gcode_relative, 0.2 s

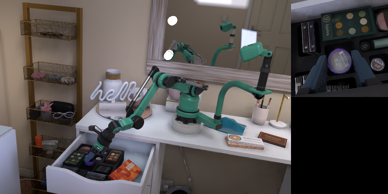R 481 -32 707, 39 -39 -83, -70 -71 0, 36. Camera 869 862 1324, -55 -77 -34, -83 56 8

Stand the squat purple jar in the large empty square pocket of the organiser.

G91 G1 X1.1 Y0.6 Z-6.5 A0.0 B0.0 C0.0 S25.8
